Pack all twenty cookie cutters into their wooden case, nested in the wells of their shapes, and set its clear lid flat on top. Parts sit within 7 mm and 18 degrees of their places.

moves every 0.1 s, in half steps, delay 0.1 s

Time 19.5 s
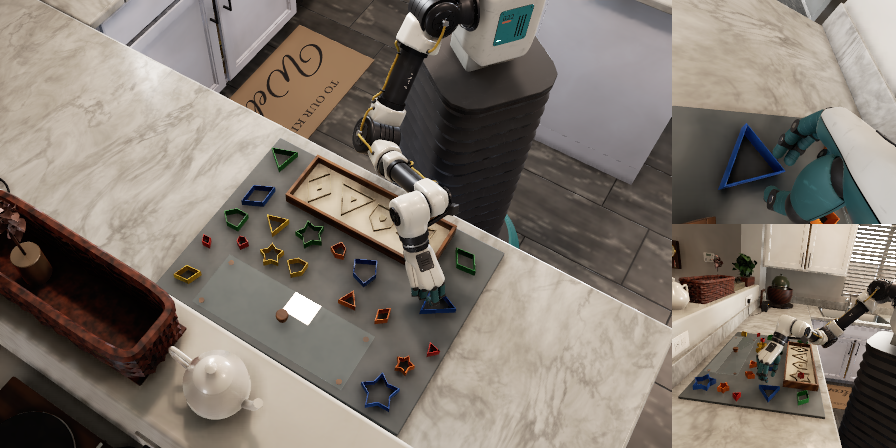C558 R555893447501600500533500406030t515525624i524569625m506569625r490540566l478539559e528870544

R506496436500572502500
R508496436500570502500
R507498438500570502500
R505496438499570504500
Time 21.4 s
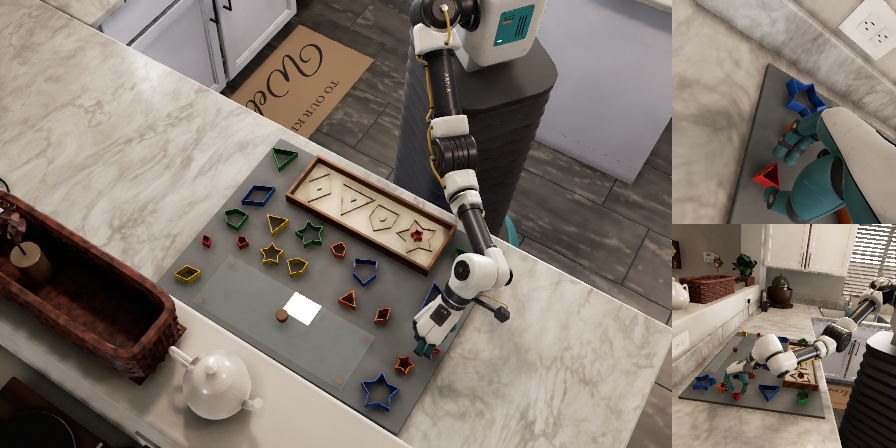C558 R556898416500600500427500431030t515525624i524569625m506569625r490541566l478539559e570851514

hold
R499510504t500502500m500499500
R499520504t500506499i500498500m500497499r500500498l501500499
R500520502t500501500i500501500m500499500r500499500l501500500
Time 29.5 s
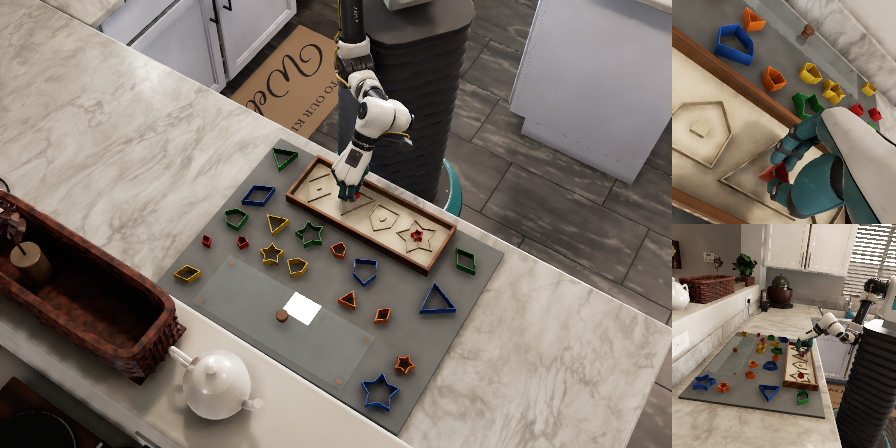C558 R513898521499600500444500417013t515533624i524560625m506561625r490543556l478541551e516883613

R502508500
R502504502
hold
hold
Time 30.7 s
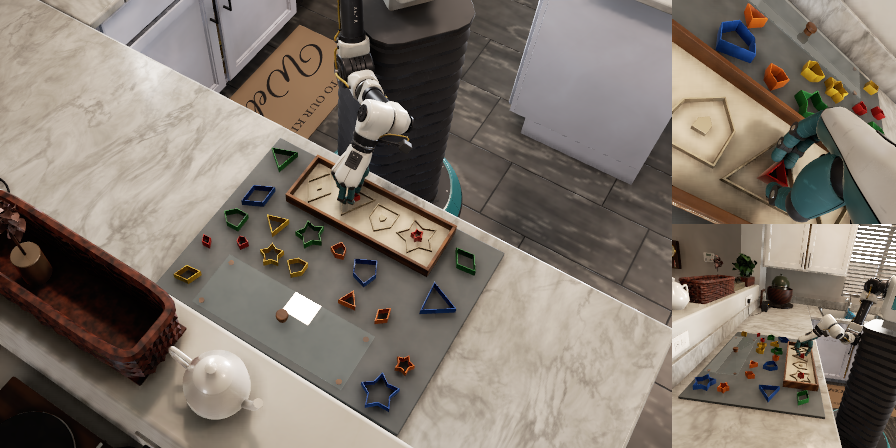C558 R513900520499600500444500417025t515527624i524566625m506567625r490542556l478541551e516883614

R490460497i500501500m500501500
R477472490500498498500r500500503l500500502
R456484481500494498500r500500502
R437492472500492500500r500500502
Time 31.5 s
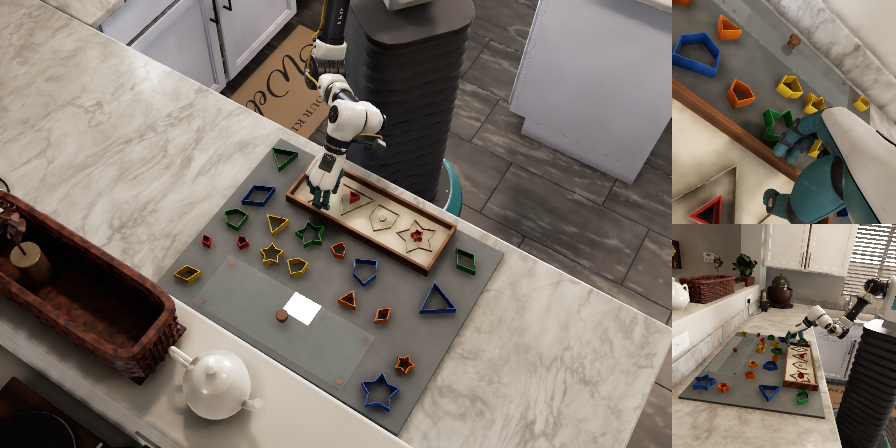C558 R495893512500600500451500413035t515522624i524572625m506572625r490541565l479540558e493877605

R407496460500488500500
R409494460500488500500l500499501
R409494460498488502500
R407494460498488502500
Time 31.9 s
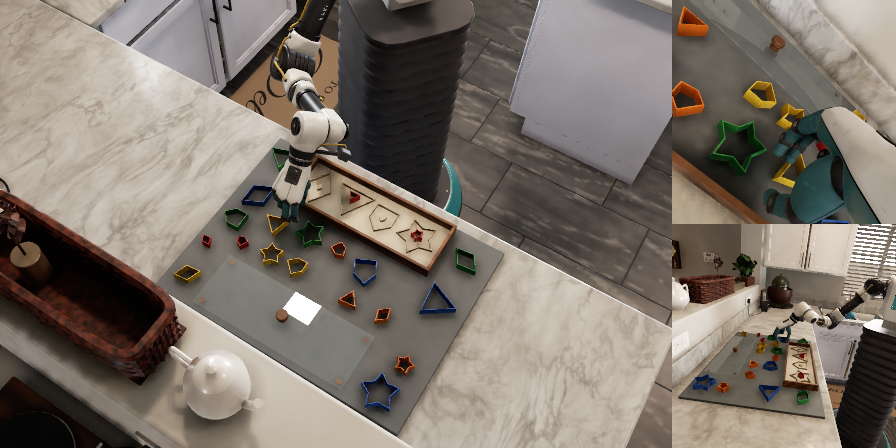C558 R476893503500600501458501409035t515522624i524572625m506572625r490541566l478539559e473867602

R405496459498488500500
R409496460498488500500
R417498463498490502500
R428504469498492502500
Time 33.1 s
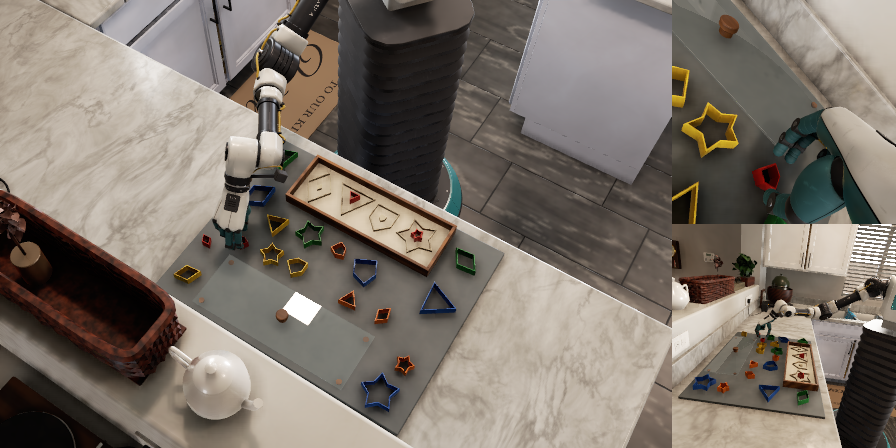C558 R443898489500600500472500404035t515522624i524572625m506572625r490541566l478539560e465854592

R504522503
R504522503i500496500
R502510502t500503500i500496500m500496500
Rt500503500i500496500
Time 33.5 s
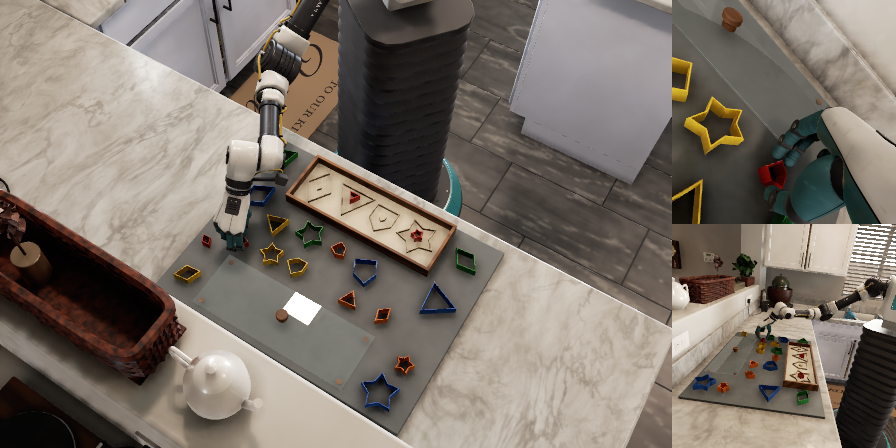C558 R444902489500600500472500404028t515525624i524568625m506568625r490541566l478539560e466855592

Rt500503500i500496500m500496500
Rt500503500i500495500m500496500
Rt500504500i500495500
Rt500499500i500499500m500501500
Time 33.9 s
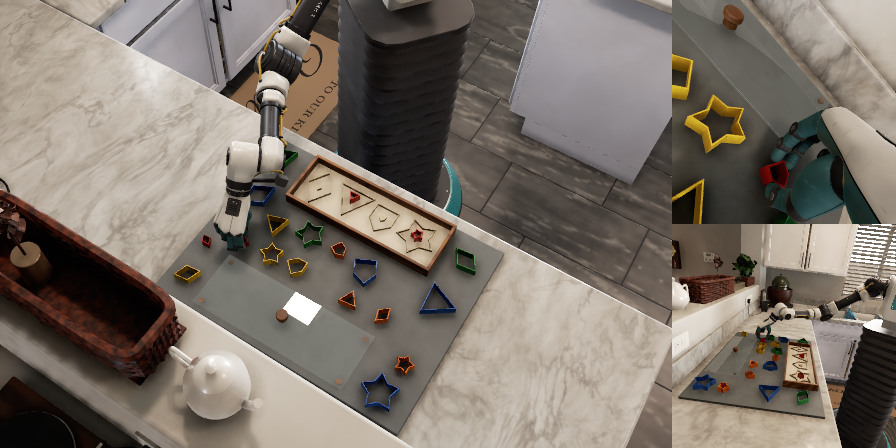C558 R444902489500600500472500404021t515528624i524563625m506564625r490541566l478539560e467855592

R502484502t501504499i499499499m500499499r500500499
R502460502t501509498i499497499m500497499r500500497l501501498
R509444505500496502500t501510498
R521444507500488502500t501507498r500500497l501501497
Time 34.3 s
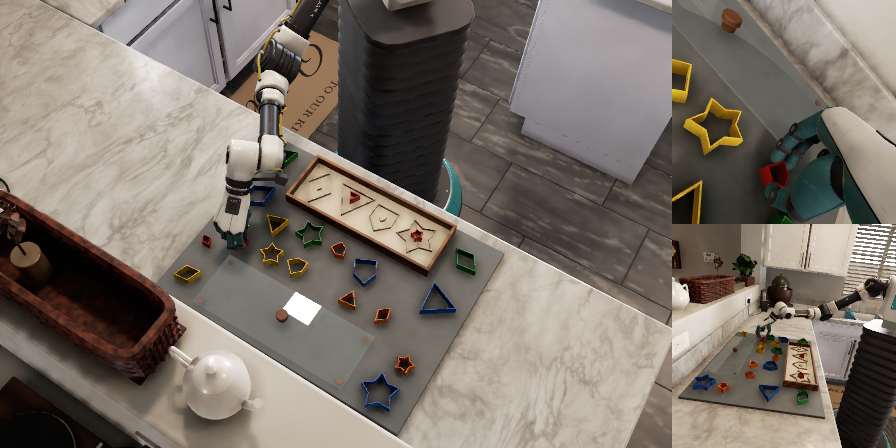C558 R444901489500600500472500404021t515528624i524563625m506564625r490540566l478539560e465854592

R541460510500474500500t500507499i499495499m500496499r500500497
R561478513500460498500t500507498l501500498
R580492518500446500500r500500497l500500498
R594498520500436500500t501509497i499495498m500496498l500500498
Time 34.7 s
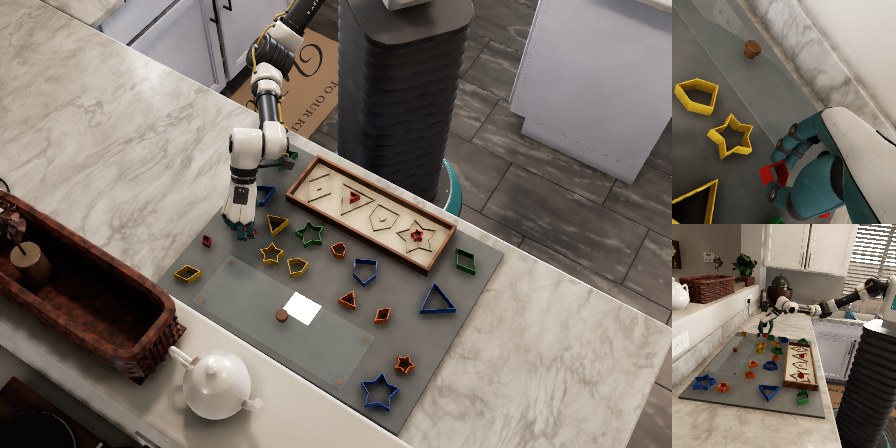C558 R451892490500600500489500401019t515529624i524562626m506563625r490541562l479540556e461853595

R604496522500430500500t501510497m500495498r500501497l500500498
R608496520500428498500t501511497r500501497l500501498
R608498520500430498500l500501498
R608498520502430500500r500501498l500501498
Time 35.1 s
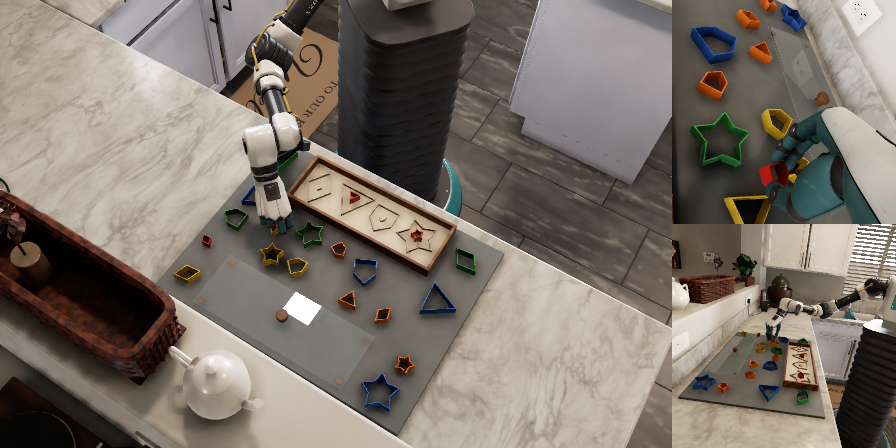C558 R471892494499600499536500407018t515529624i524562625m507563625r490541559l479540553e461854596

R608496520502428500500
R606496520500428498500
R608496520500428498500r500501499l500501499
R606496520500430500500
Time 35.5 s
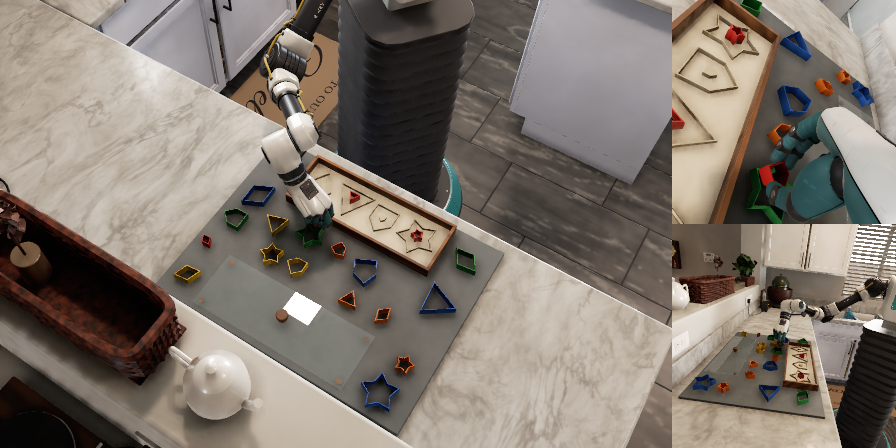C558 R493892498499600500577500436018t515529624i524562625m507563625r490542557l478541552e471858590

R608496520500428500500
R606496522502430500500
R602496521502432500500
R590498520500440500500
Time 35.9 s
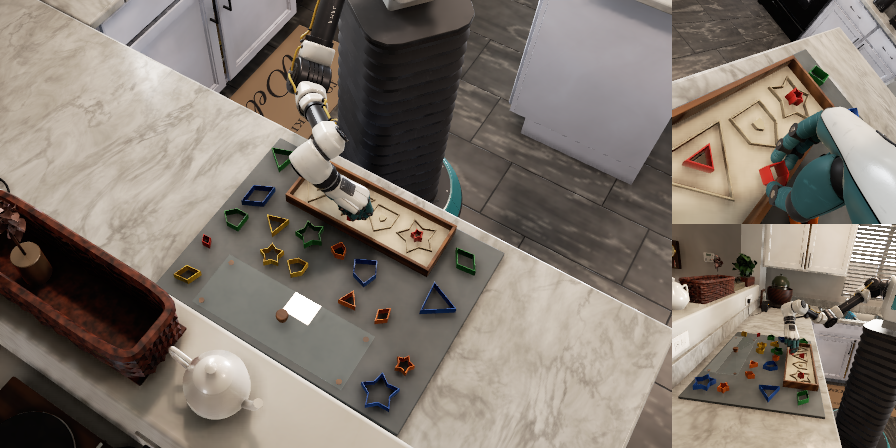C558 R515892502500600499598500482018t515529624i524562625m507563625r490543556l478542551e488859581

R571502515500452500500
R551506512500466500500
R529504508500480500500
R513502506
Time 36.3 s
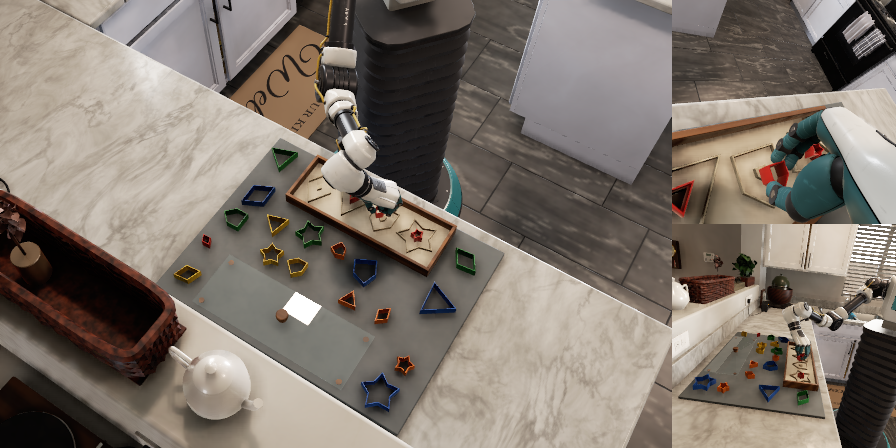C558 R530893505500600500598500517018t515529624i524562625m507563625r490543556l478542551e504857576

hold
hold
hold
R499504504502500498500
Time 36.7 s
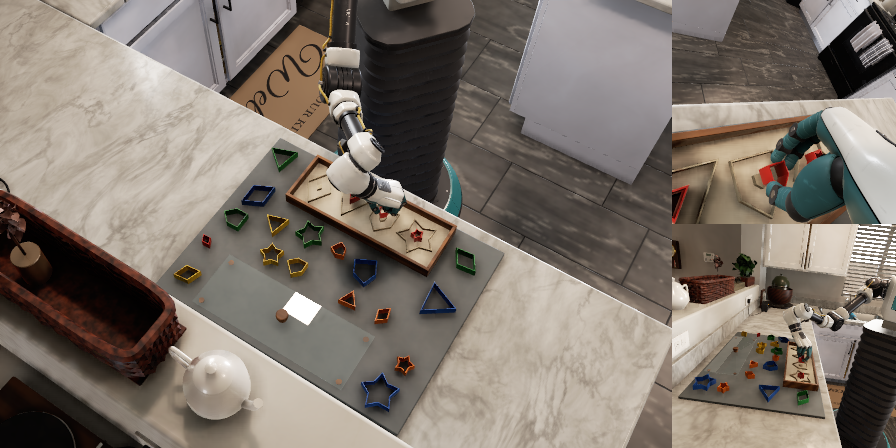C558 R532894506500600499598500521018t515529624i524562625m507563625r490543556l478542551e505857575

R497512504503502496500
R497516504
R499516504
R501512504500500500500
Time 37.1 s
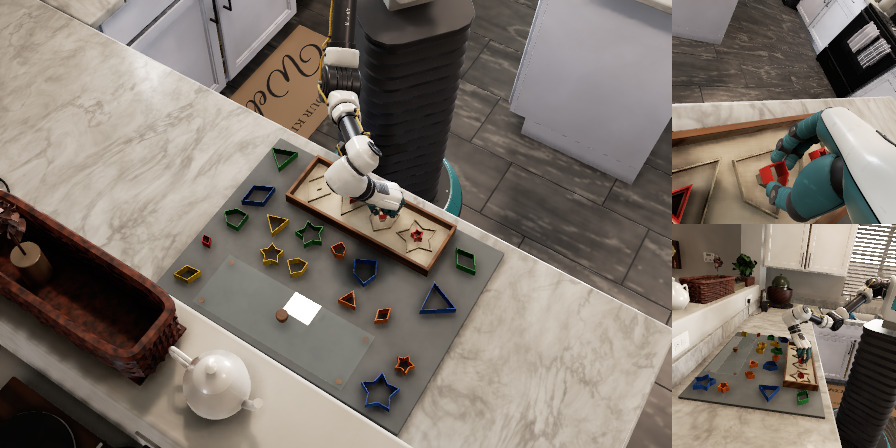C558 R531896506501600501598498520018t515529624i524562625m507563625r490543556l478542551e505857575

R502510502
R502508502
R502506502
hold
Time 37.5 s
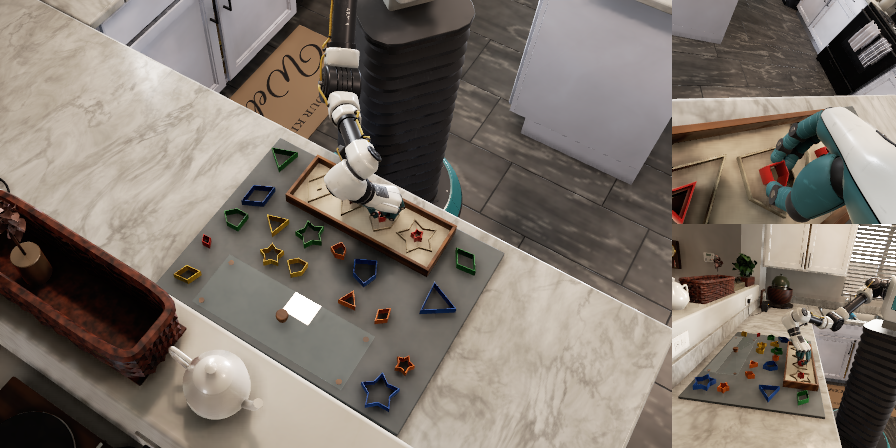C558 R531899506501600501598498520018t515529624i524562625m507563625r490543556l478542551e505858576

hold
hold
Rt501505499i500497499m500497499
Rt499500500i500499500m500499500
R502494502t500498500i500502500m500502500
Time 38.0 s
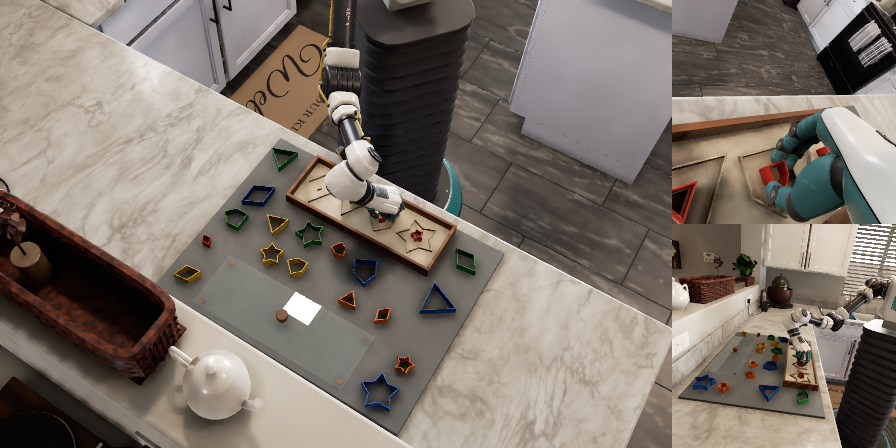C558 R531900506502600501598498520018t515529624i524562625m507563625r490543556l478542551e505858576

R502490502t500496500i500505500m500505500
R502474502t500490500i500513500m500512500r500499502l500499501
R500462502t500489500i500514500m500513500r500497503l501497503
R494460497500508502500t500492500i500509500m500508500r500498506l500499504
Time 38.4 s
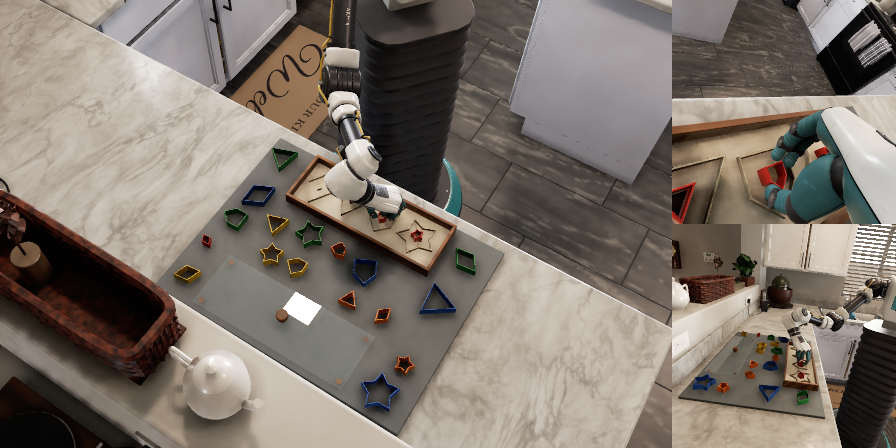C558 R531898506502600501598498520029t515524624i524568625m507569625r490542556l478542551e505858576

R487472492497518504500r500499504l501499506
R476484482497534504500r500500503l501499505
R467494475500546502500r500500502
R456496467500558500500r500500502l500500502
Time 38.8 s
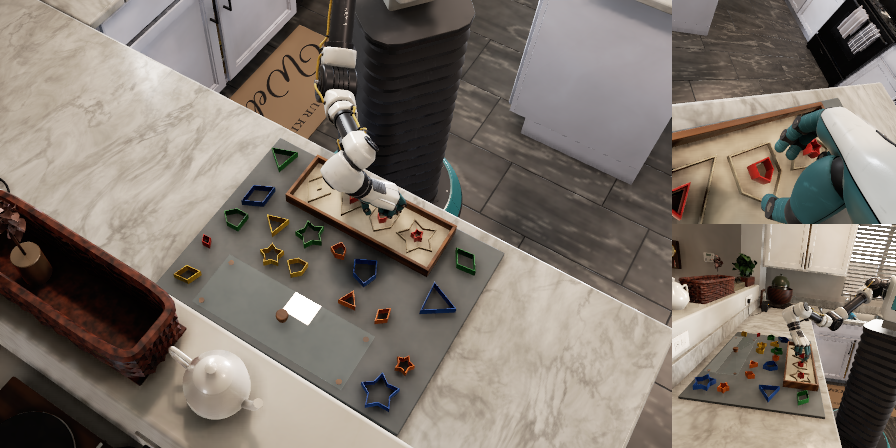C558 R529893504500600500599500511045t514517624i524577625m507577625r490540562l478540556e502858576

R451496462500566500500r500500502
R448496458498572500500r500500502l500500501
R450496458498572500500r500500502
R450496458498570500500
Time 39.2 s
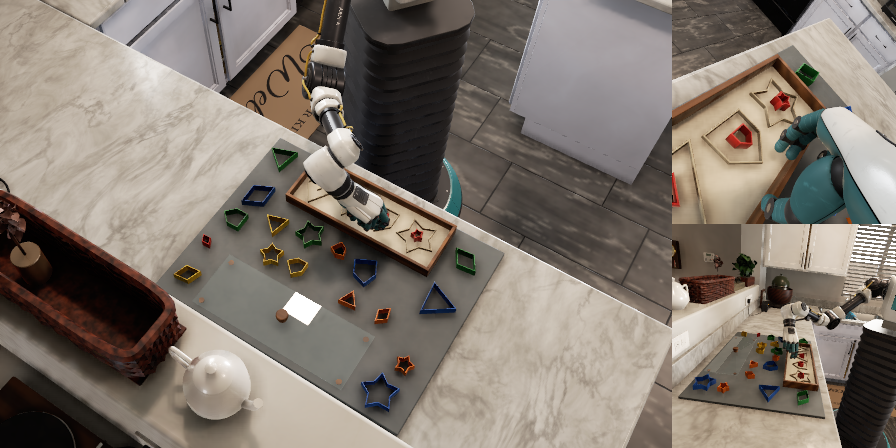C558 R519893495500600501593500463046t514516624i524577625m507577625r490540564l478539559e494859579

R450496458498570500500
R455500463498562502500
R462506470500556502500
R473520478500542502500
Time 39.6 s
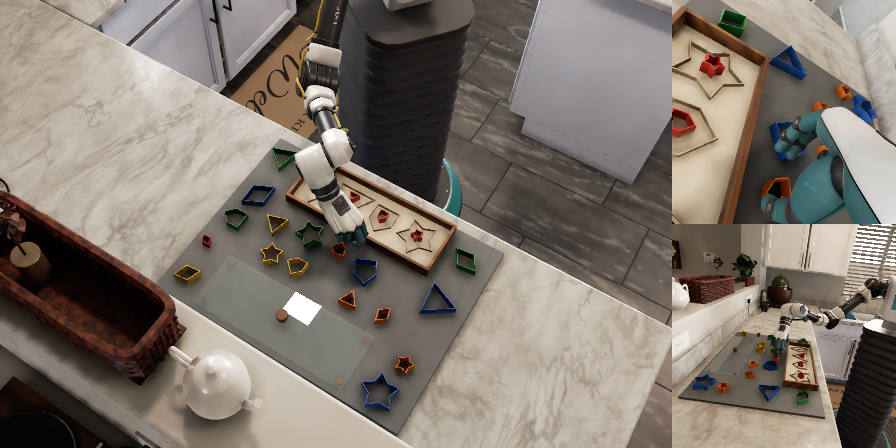C558 R508893486500600500564500423046t514516624i524577625m507577625r490540566l479539559e491860581

R482530487500528502500
R493522495
R498508500498504500500
hold
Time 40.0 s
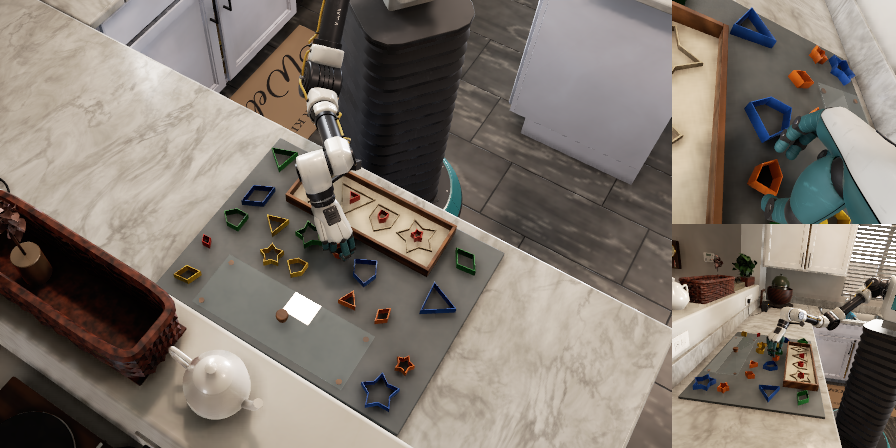C558 R504898482500600501546501411046t514516624i524577625m507577625r490540566l479539559e493861581

R501496504
hold
R501502504t501505500i500495500m500495500
R503516505
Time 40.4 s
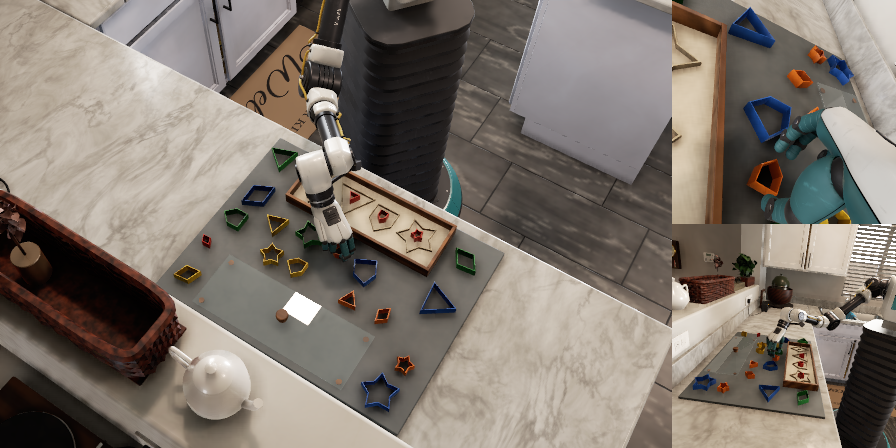C558 R504898482500600500546500411046t514516624i524577625m507577625r490540566l479539559e493861582

R503522505i500495500
R504516503t500504500i500495500m500495500
R502506502i500495500
Rt500503500i500495500m500495500
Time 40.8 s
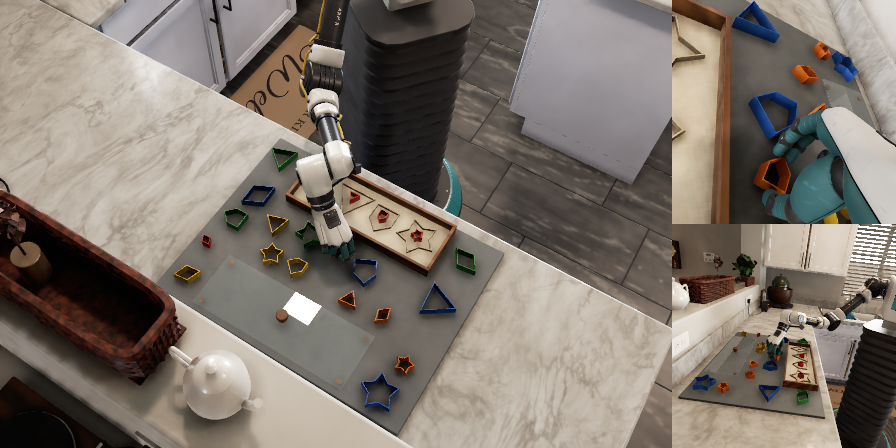C558 R504902482500600500546500411035t515521624i524571625m507571625r490540566l479539559e494862582

Rt500504500i500495500m500495500
Rt500499500i499500500m499500500
Rt500504499i499498499m500499499
R502492502t501509498i499497499m500498499r500500498l500500498
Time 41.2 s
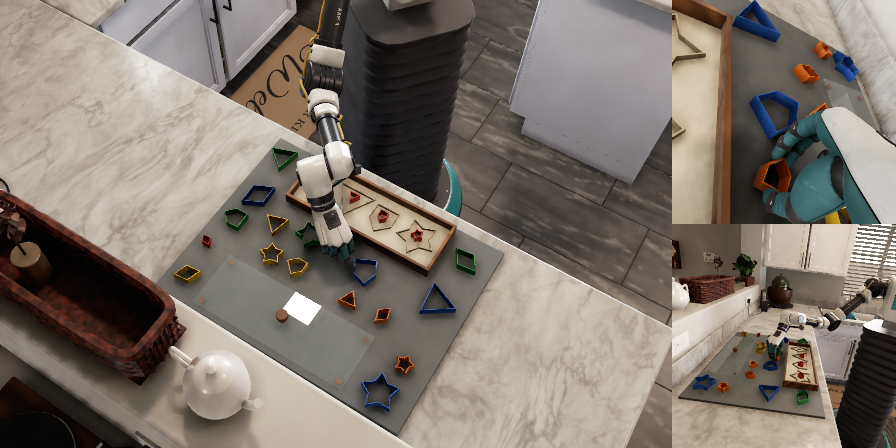C558 R504902482500600500546500411030t515522624i524567626m506567625r490540566l479539559e494862582

R502472502t501512498i499495499m500496499r500500497l501500497
R503450505
R509442509500508502500i499493498m500494498r500500497l501501497
R518450517500520500500t500510498r500500497
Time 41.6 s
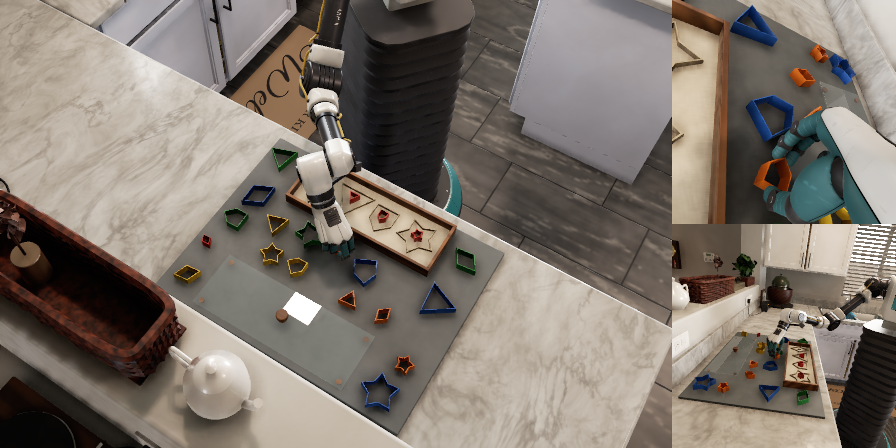C558 R504898482500600500546500411028t515525624i524567625m506568625r490540563l479539557e493862582

R534468529500534500500l500500498
R547488539500546500500i499494499r500500497l500500498
R558496547500560500500
R563496554500568500500r500501497l500501498
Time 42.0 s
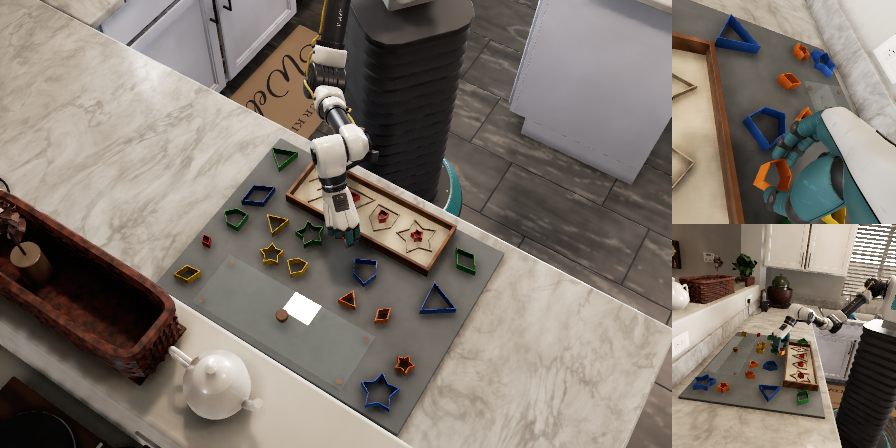C558 R510891487500600500525500403028t515524624i524566625m506567625r491540560l479540554e497867587

R568496557500572500500
R566498557502570500500
R561498552502566502500r499501499l500501499
R552502544502556502500
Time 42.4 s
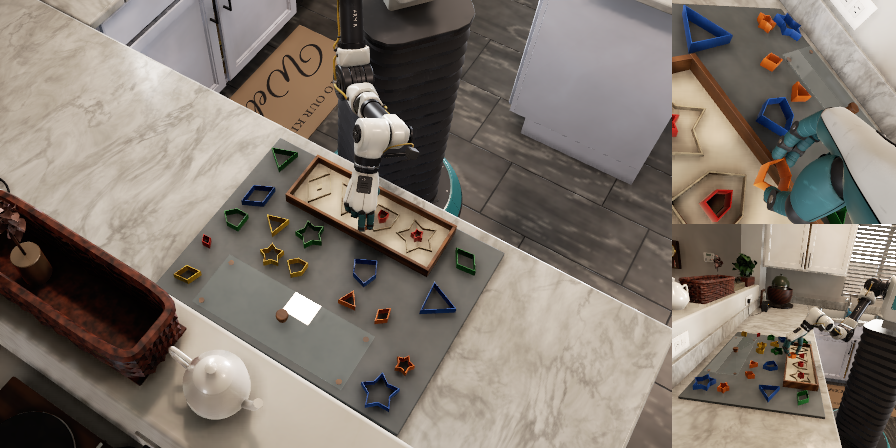C558 R523891498501600499476500403028t515524624i524566625m506567625r491541557l479541552e518874595

R538506532500542502500
R525508522500528500500r500501499l500501499
R512506512
R507500505502504500500
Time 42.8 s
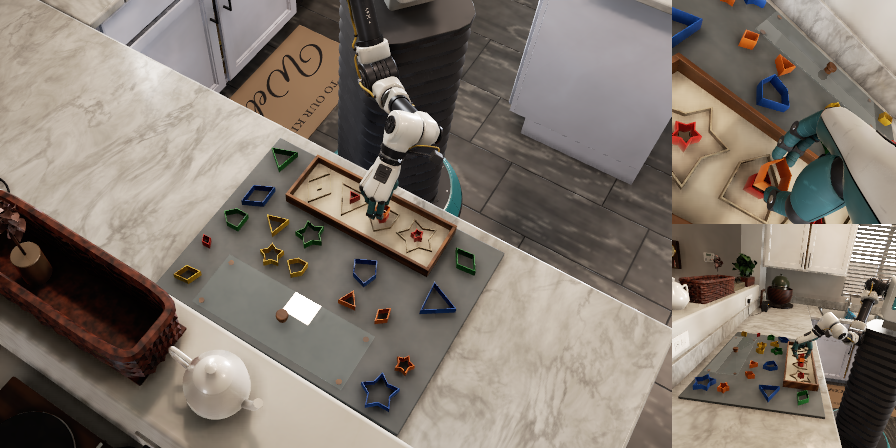C558 R530893505500600499447499416028t515524624i524566625m506567625r490542557l478542551e531875600

hold
R502496502
hold
R500500502500500498500
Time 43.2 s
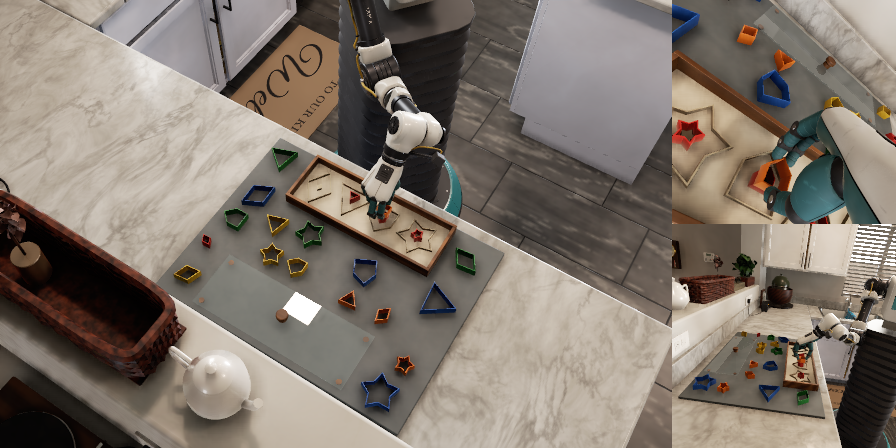C558 R531893505500600500445500417028t515524624i524566625m506567625r490542556l478542551e532874600

R500510500505500497500
R500516500505500495500
R502518500503502496500
R502518502
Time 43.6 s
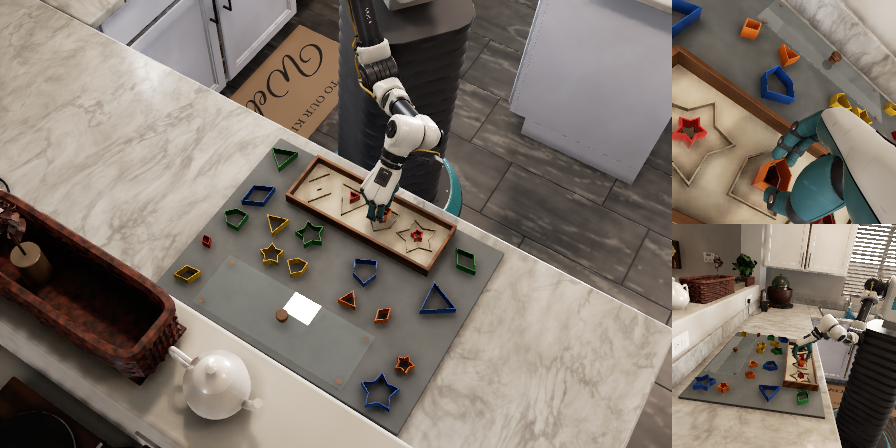C558 R531895505502600502445503417028t515524624i524566625m506567625r490542556l478542551e531874599

R502520502
R502514502
R501506504
hold
